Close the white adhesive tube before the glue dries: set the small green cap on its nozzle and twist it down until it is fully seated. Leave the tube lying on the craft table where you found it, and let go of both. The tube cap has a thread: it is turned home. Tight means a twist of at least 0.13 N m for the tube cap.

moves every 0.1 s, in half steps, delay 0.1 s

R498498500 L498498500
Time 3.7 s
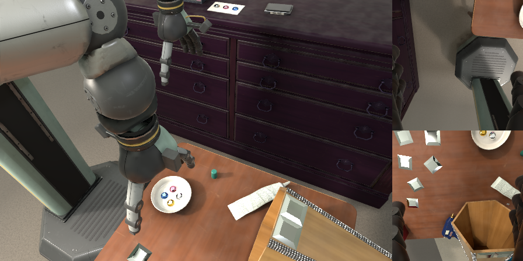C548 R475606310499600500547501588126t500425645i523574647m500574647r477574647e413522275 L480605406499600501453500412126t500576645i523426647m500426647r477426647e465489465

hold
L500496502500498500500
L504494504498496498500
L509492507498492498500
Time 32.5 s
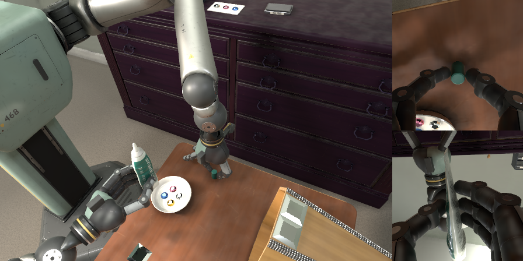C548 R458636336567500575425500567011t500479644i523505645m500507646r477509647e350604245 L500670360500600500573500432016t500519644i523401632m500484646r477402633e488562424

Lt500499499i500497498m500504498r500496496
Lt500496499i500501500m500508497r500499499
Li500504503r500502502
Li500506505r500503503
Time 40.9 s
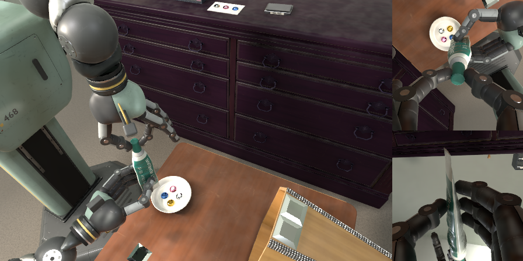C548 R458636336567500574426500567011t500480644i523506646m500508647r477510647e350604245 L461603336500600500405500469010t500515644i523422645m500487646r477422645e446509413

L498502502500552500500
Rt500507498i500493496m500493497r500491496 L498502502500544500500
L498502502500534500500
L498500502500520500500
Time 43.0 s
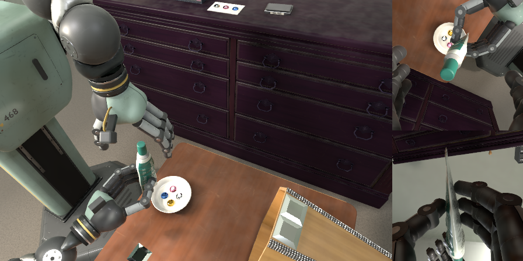C548 R458636336567499574426486566011t500478644i523505644m500507646r477508646e350604245 L462603336500600500400500503113t500567645i523435647m500436647r477435647e444508412

R500498502535500540500 L508496493500476500500i500511500m500511500r500511500
R500496502537498542500t500510497i500495498r500494497 L508496493500472502500t500494500i500511500m500511500r500511500
R498500502537498542500 L508496493500470502500t500494500i500512500m500512500r500511500
R498498502537500542500 L509496491498468502500t500493500i500512500m500512500r500511500
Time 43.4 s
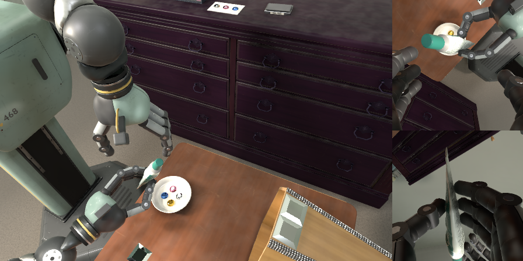C548 R458636336567500575436448557011t500478644i523505644m500507646r477508646e350604245 L463603334499600500401499484091t500558645i523448647m500449647r477448647e445510410

R498498504537500542500 L509496491500466502500t500492499i500512500m500512500r500511500
R500498504537500542500 L513502491500466502500t500491499i500505500m500505500r500510500
R500498502537500542500e504500500 L513512491500468502500t500490500i500505500m500505500r500505500
R500498502537500542500 L513516491500466502500t500490500i500503500m500502500r500503500
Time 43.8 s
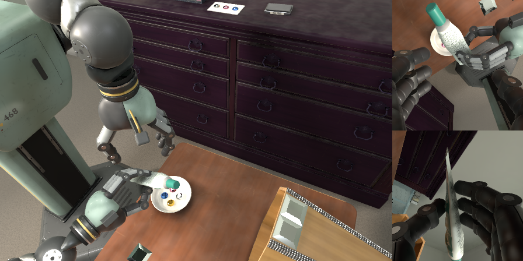C548 R458636336567500575458417537011t500478644i523505645m500507646r477508646e349606246 L466603331497600500408497460071t500551645i523461647m500462647r477461647e448512408

R498498502535500540500 L511522489500468502500t500490500i500503500m500502500
R498500502530498536500 L513532487500472502500t500495500i500504500m500504500r500505500
R500498502526498528500 L513542489500476502500t500500499i500501500m500501500r500501500
R500498502519500521500 L513546489500480502500t500498500
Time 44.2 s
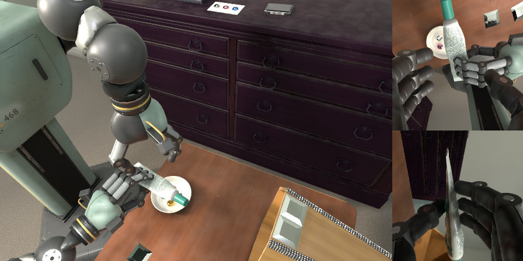C548 R458636336566500575486402512011t500478645i523505645m500507646r477507646e349606246 L469608328495600500421496439059t500541645i523464647m500464647r477464647e453517404

R498498502511500513500i500495498r500495498 L511544491500482502500t500495500i500502500m500501500r500501500
R498498502504500506500 L508538493500486502500t500487499i500506499m500505499r500506499
L506534496498490500500t500498500i500499500m500499500r500499500
L504528498498494500500i500498500
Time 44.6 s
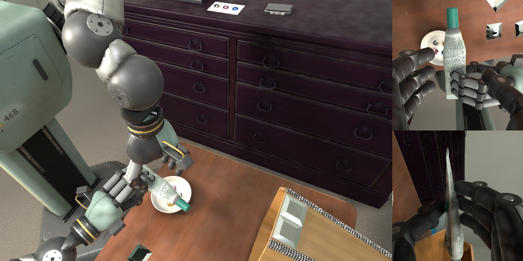C548 R458636336566500575498400502011t500478645i523505645m500507646r477507646e348606246 L472618326494600500430495429053t500537645i523466646m500466647r477466647e458523400

L504520498500496500500
L504514498500496500500
L502512500
hold
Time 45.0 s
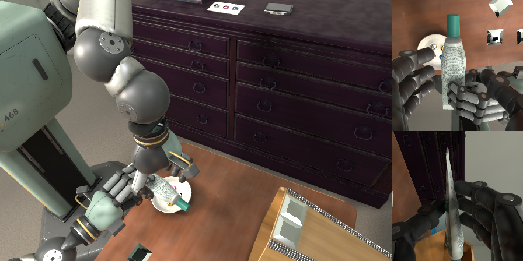C548 R458636336567500575498400502011t500478645i523505645m500507646r477507646e348606246 L473623325493600499433495426055t500537645i523465646m500464647r477464647e460526399

hold
hold
L500510502500498502500r500501500
L500522502502496504500t500496500i500502500m500502500r500502500
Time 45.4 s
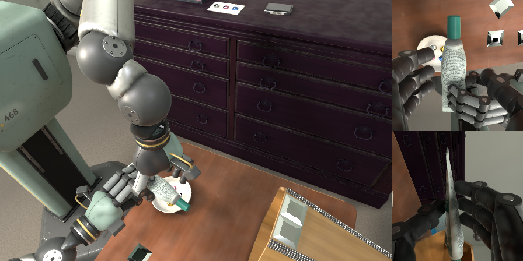C548 R458636336566500575498400502011t500478645i523505645m500507646r477508646e348606246 L473624325493600499433495426055t500537645i523465646m500464647r477464647e461527399

Rr500496499 L502528504504496504500t500499500i500501500m500501500r500501500
L502530504502496502500t500497500i500502500m500502500r500502500
L502530502502496502500t500501500i500500501m500501500r500500499
L500528504502496504500t500498500i500501500m500502500r500502500
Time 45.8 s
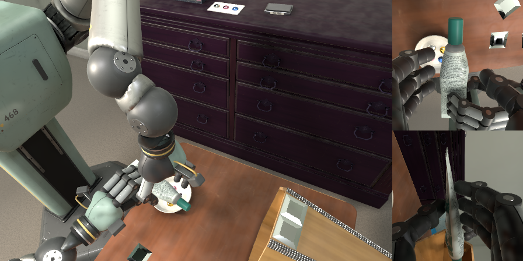C548 R458636336567500575498400502011t500478645i523505645m500507646r477508646e348606246 L473630325491600501435495424053t500536645i523465646m500465647r477465647e463530396

L500524504502496504500t500496500i500504500m500504500r500504500
L500518502t500495499i500503499m500503499r500503499
L500508502t500499500i500501500m500501500r500501500
Lt500499500i500501500m500501500r500501500
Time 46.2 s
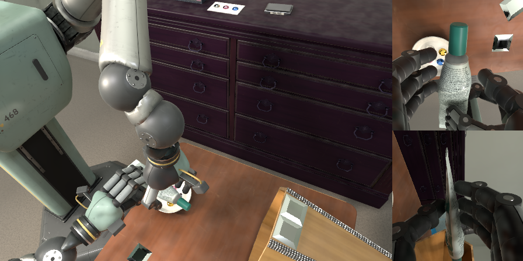C548 R458636336566500575498400502011t500478645i523505645m500507646r477508646e348606246 L474636325488599503438495422047t500533645i523468647m500468647r477468647e464534394

L498498504500498500500t500494499i500503500m500504500r500503500
Lt500499500i500501500m500501500r500501500
L500500502500500500500t500496500i500504500m500504500r500504500
Lt500496501i500505500m500505500r500505500
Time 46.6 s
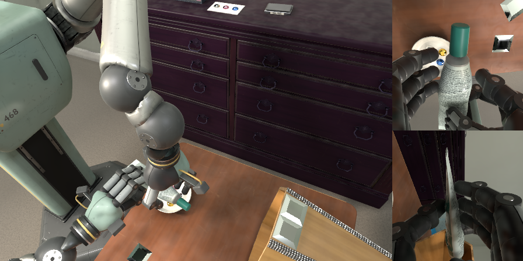C548 R458636336566500575498400502011t500478645i523505645m500507646r477508646e348606246 L474636325488599503438495422041t500530644i523470646m500470647r477470646e465534394

L498498502
Lt500496500i500505500m500505500r500499500
Lt500495500i500505500m500505500
Lt500499500i500505500m500501500
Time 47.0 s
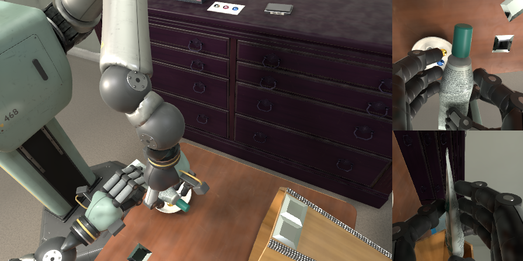C548 R458636336567500575498400502011t500478645i523505645m500507646r477508646e348606246 L474636325488599503438495422034t500527645i523475646m500475647r477472647e465534394

Li500505500
Lt500501500i500505500
Li500505500
Li500505500
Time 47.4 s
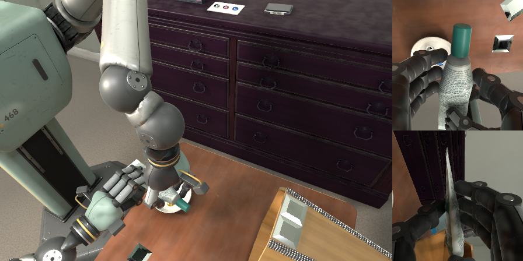C548 R458636336567500575498400502011t500478645i523505645m500507646r477508646e348606246 L474636325488599503438495422034t500526645i523480646m500475647r477470647e465534394

Lt500495499i500501500m500503500r500502500
Lt500489497i500503499m500505499r500505499
Lt500486496i500504498m500506498r500506499
Lt500486496i500506498m500508498r500507499
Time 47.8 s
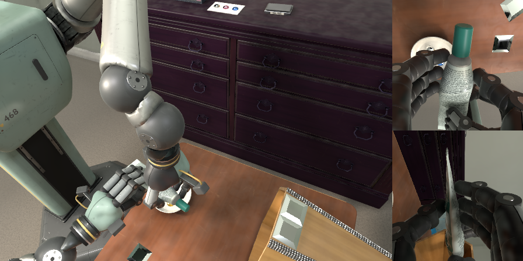C548 R458636336567500575498400502011t500478645i523505645m500507646r477508646e348606246 L474636325488599503438495422032t500525645i523482647m500475647r477471647e465534394

Lt500487496i500507498
Lt500486495i500508497m500509497r500508498
hold
Rt500508498i500497499m500496498r500497499 Lt500485495i500508497m500510498r500508498
Rt500503499i500499499m500499499r500499499
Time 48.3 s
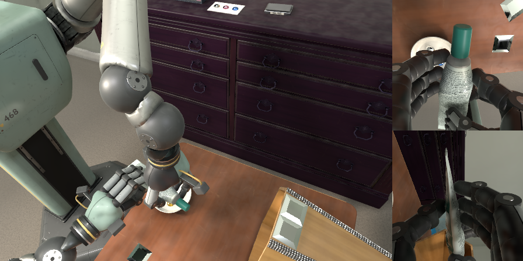C548 R458636336567500575497400502011t500478645i523505645m500507646r477508646e348606246 L474636325488599503438495422030t500524645i523483646m500476646r477472646e465534394

Rt500499500i500501500m500501500r500501500
Lt500484494i500508497r500509498
Rt500499500i500501500m500501500r500501500 Lm500510497
Rt500499500i500501500m500501500r500501500 Lt500483494i500509497
Rt500497500i500503500m500503500r500503500
Rt500492500i500510501m500509500r500508500
Rt500488500i500517501m500515500r500515500 Lt500482494m500511497r500510498
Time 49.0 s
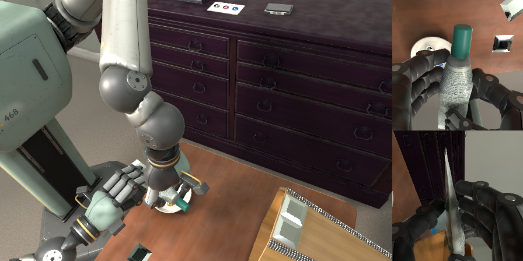C548 R458636336567500575497400502016t500476645i523507645m500509646r477510647e348606246 L474636325488599503438495422029t500524645i523483646m500476647r477472646e465534394

Rt500488500i500519501m500518500r500517500
Rt500488500i500518501m500518500r500517500
Rt500488500i500516500m500516500r500515500 Li500510497
Rt500488500i500514500m500514500r500513500
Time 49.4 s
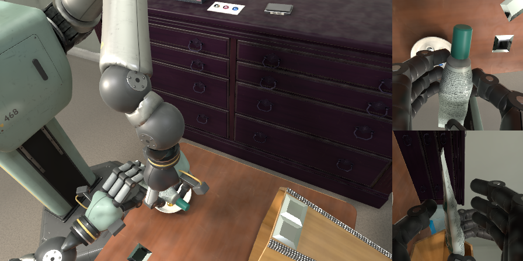C548 R458636336567500575497400502045t500464645i523526646m500526646r477527647e348606246 L474636325489599503438495422029t500523645i523483646m500476647r477472646e465534394

Rt500489500i500512500m500512500r500512500
Rt500493500r500508500
Rt500497500
Ri500502500
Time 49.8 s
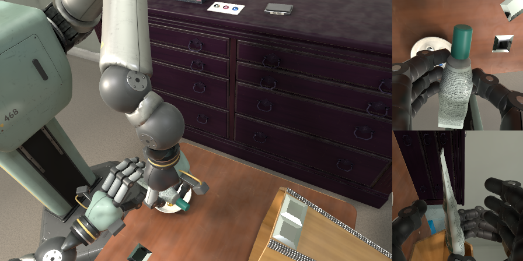C548 R458636336566500575497400502072t500452645i523541647m500541646r477541647e348606246 L474636325489599503438495422029t500524645i523483646m500476647r477472646e465534394

Rt500501500
Rt500502500
Rt500503500
Rt500504500 L502498504
Rt500503500 L511498515
L524498528
L541500541500494498500
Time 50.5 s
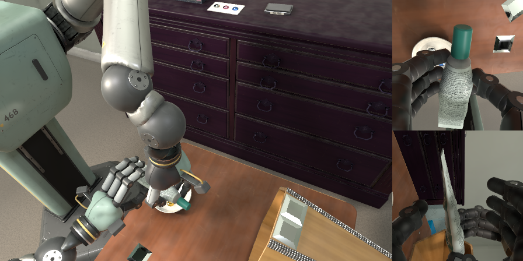C548 R458636336566500575497400502071t500454645i523542647m500543646r477543647e348606246 L475636326489599503438495422029t500524645i523483646m500476647r477472646e465534395

L559502548500486498500
L575504547502472496500e534524532
L585508543502460494500e538536528
L589514538502452494500e538544526
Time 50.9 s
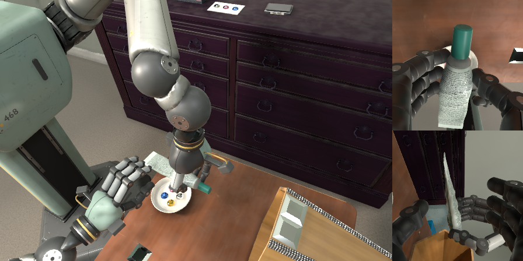C548 R458636336566500575497400502070t500455645i523542647m500543646r477543647e348606246 L487637335490600502448497415029t500524645i523483646m500476647r477472646e470536403

L591514538500448494500
L591512536500448494500e529542516
L592512534499448492500e527546510
L590512534498448494500
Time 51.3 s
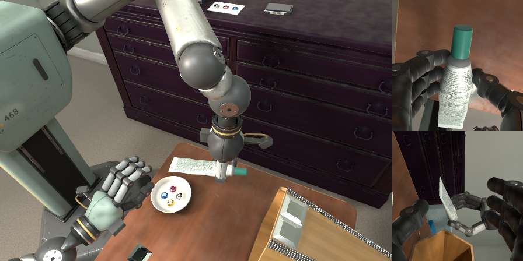C548 R458636336567500575497400502070t500455645i523542647m500543646r477543647e348606246 L508641343494600499483498401029t500524645i523483646m500476647r477472646e478545408

L590514534498448494500
L588520532498450494500
L584532527498452494500
L567552512498464496500
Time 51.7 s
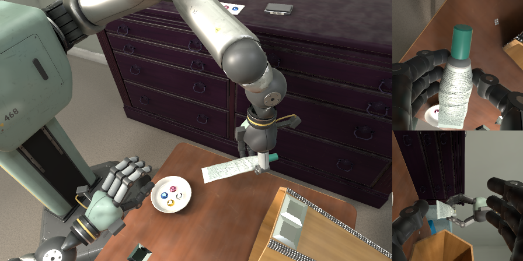C548 R458636336567500575497400502070t500455645i523542647m500543646r477543647e348606246 L528645350499600497523497403029t500524645i523483646m500476647r477472646e482553409

L546572499498478496500e507574461
L523578488498490498500e503576462
L509574483
L501556484
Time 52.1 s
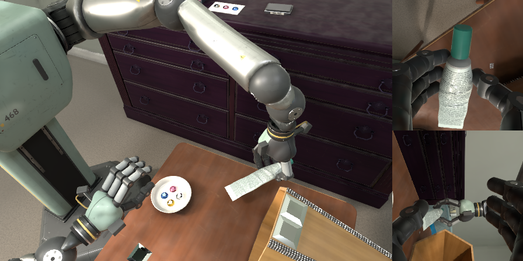C548 R458636336567500575498400502070t500455645i523542647m500543646r477543647e348606246 L540659350501600496541496409029t500524645i523483646m500476647r477472646e484568402

L497542488500500498500
L497530490e497536478
L496522494e495532482
L496510498e497518488
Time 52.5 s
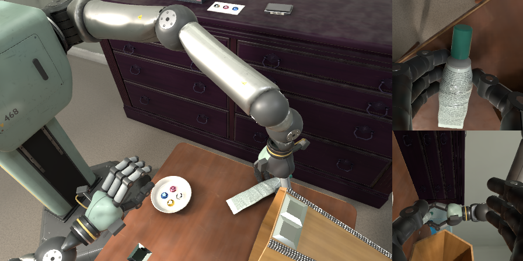C548 R458636336566500575497400502070t500455645i523542647m500543646r477543647e348606246 L540670347502600496541495409029t500524645i523483646m500476647r477472647e483577397

Le497508492
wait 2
Lt500486496i500507498m500509498r500508498
Lt500495498i500502499m500503499r500503499
Lt500501500i500499500m500499500r500499500
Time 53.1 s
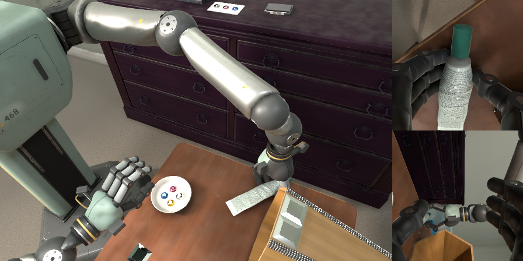C548 R458636336567500575497400502070t500455645i523542647m500543646r477543647e348606246 L540672346502600496541495409029t500524645i523483646m500476647r477472646e482578397

hold
Li500499500m500499500r500499500
Lt500501500m500499500r500499500
Lt500503500i500497500m500497500r500497500
L498498504t500507500i500491500m500494500r500494500
Lt500510500i500487500m500493500r500492500
